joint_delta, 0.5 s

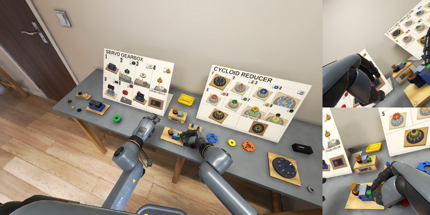R joints -9 32 -42 111 -3 -31 102, 471 -46 37, 18 80 -57, 91 -36 -21, 0, tips 17 37 123, 24 56 125, 6 44 75, -13 40 67. L joints -27 3 -22 105 -54 3 45, 494 95 86, 69 -17 -71, -66 25 -71, 31, tips 16 -23 124, 26 -71 125, 6 -70 124, -13 -40 67. Torso joints 721. Base. Camera 126 11 671, 63 9 -77, 14 -99 0

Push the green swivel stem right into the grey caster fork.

R502494498498496497500500t500500500i500500500m500500500r500500500 L500501500500501500501501t500501500i500500500r500500500 B500500500
